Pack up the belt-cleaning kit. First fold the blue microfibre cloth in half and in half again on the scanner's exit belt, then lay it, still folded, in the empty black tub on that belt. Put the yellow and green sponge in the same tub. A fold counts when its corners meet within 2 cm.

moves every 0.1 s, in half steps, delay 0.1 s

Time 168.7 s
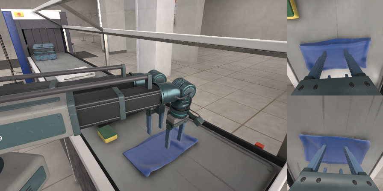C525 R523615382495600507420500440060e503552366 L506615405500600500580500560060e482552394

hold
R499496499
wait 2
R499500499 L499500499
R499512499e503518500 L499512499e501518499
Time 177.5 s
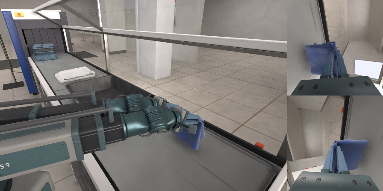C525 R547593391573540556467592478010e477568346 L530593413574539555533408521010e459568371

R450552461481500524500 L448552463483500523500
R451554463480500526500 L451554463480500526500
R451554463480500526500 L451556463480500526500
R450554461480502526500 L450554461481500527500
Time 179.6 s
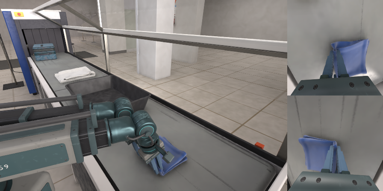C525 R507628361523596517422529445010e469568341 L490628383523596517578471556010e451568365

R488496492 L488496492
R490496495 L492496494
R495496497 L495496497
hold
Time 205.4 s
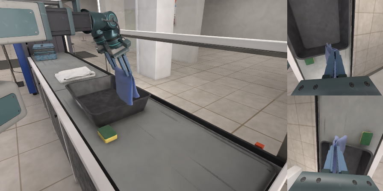C525 R473559443529593521425536444008e443500407 L452559471529593521575464556004e417500438

R440496580 L440496580
R440496580 L440496580
R440496580 L438496581
R443496577 L443496577
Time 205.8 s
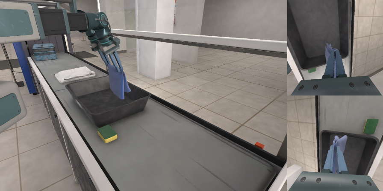C525 R460559460529593521425536444008e433500423 L439559488529593521575464556004e406500454

R455496561 L454496562
R469496541 L468496542
R483496517 L482494519
hold
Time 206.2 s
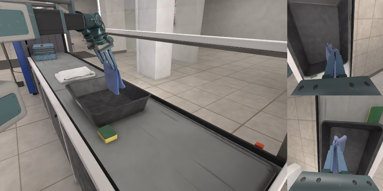C525 R453559470529593521425536444008e429500432 L432559498529593521575464556004e401500463

R499496499 L499496499
hold
R499496499
hold
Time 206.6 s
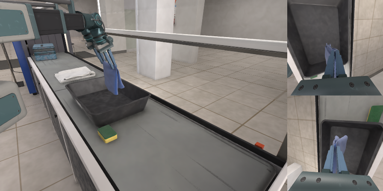C525 R453559471528593522425536444008e428500432 L432559498529593521575464556004e401500463

hold
R499496496
hold
hold
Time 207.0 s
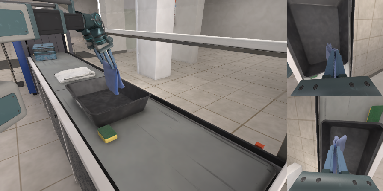C525 R453559470528593522425536444008e428500432 L432559498529593521575464556004e401500463

hold
hold
hold
hold
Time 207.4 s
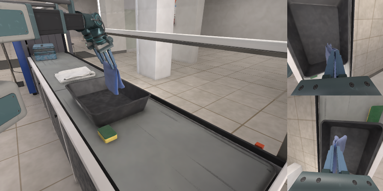C525 R453559470528593522425536444008e428500432 L432559498529593521575464556004e401500463

hold
hold
hold
hold
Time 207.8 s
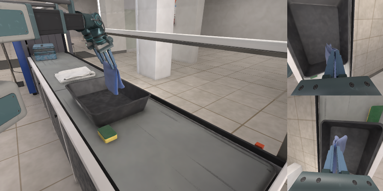C525 R453559470528593522425536444008e428500432 L432559498529593521575464556004e401500463

hold
hold
hold
hold
hold
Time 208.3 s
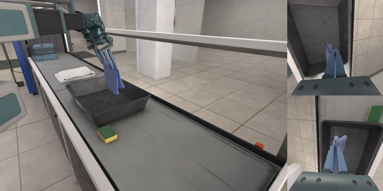C525 R453559470528593522425536444008e428500432 L432559498529593521575464556004e401500463

hold
hold
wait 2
R499504499e499510501 L497504500e499510501
R499518499e499522501 L497518500e499522501
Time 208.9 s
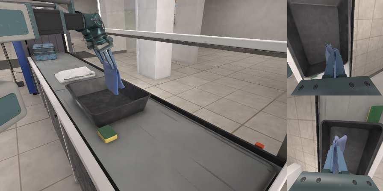C525 R453559470528593522425536444008e428500432 L432559498529593521575464556004e401500463

R499534499e499536501 L499534499e500536500
R499544499e501544501 L499544499e503544503
R500554497e504546504 L499554499e505546506
R499552496e504544504 L499552499e504544504
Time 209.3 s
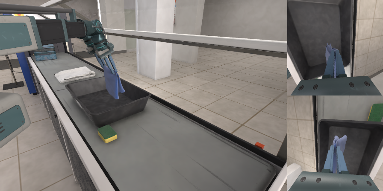C525 R453567470528594521425535444008e428507432 L432567498528593521575465556004e401507464

R497550497e501544501 L499550499e503544503
R499550499e500544503 L496550498e501544501
R499550499e501544504 L496550498e501544501
R500550497e501544501 L499550499e501544501
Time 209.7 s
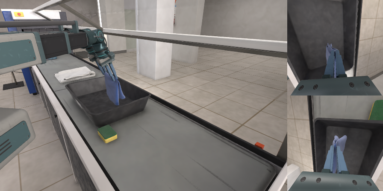C525 R453579470527594521425534444008e429519433 L432579498528594521575466556004e401519464

R500552497e501544501 L499552499e501544501
R499550499e500544503 L499550499e501544501
R499548499e499544501 L497548500e499544501
R499542499e496544498 L497542500e496544498
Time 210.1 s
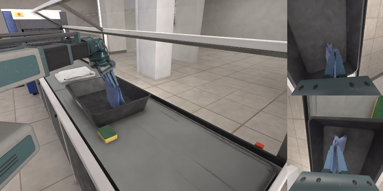C525 R453587470527594521425534444008e429527433 L432587498528594521575466556004e401527464

R499530499e495538497 L499530499e495538497
R497512497e496518498 L499512499e497518497
hold
hold
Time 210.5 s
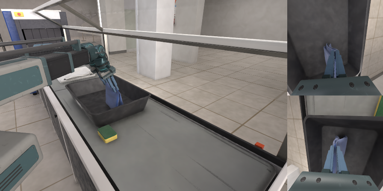C525 R453593470528593522425536444008e428534432 L432593498529593522575464556004e401534463

R499496499
hold
hold
hold
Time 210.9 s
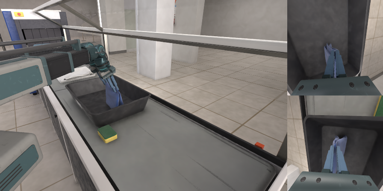C525 R453593470528593522425536444008e428534432 L432593498529593522575464556004e401534464

R525488516508500491500 L523488517508500491500
R550478536512500484500 L549478537512500484500
R561474545514500480500 L561474545515500481500
R561472545514500480504 L558472545515500481500
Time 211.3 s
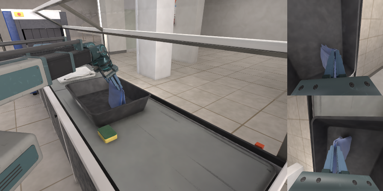C525 R460591475535590527428544446008e430534433 L439591504535590526572456554004e402534465

R558472542514500482500 L557472543514500482500
R553474539511500485500 L553474539511500485500
R527492519500500497500 L529492520501500499500
R497512497491500511500 L496512498492500512500
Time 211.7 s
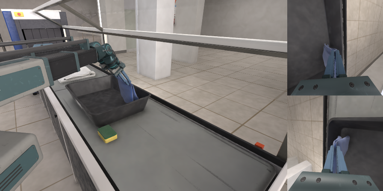C525 R472587484544583534434556450008e435534438 L451587512545583533566444550004e408534470

R470524475484500522500 L469524477484500522500
R454528463478500527500 L453528464480498526500
R455522465481500524500 L454522466481498524500
R465512475486500518500 L465514475487500519500
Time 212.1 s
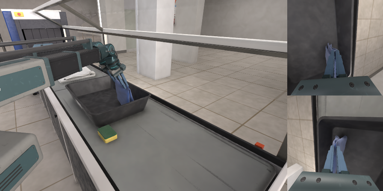C525 R465593479529593522426536444008e438534441 L444593507529593522574463556004e411534472

R481504485492500509500 L481504487492500509500
hold
hold
R499496499 L499496499
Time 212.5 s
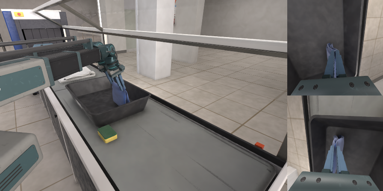C525 R462594477525595519424531443008e438534441 L442594505525595519576468557004e412534472

hold
R499498499 L497498497
R499510499e500512503 L497508500e500512503
R499526499e501530501 L497526500e501530504
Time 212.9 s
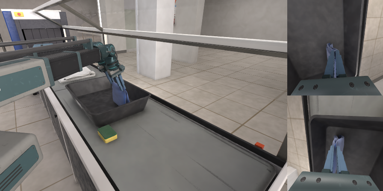C525 R462594477525595519424531443008e438534441 L442594505525595519576468557004e412534472

R499542499e503542503 L497542500e504542504
R499550499e504546504 L499550499e505546506
R497552497e505544506 L499552499e507544507
R497548497e503544503 L499548499e504544504
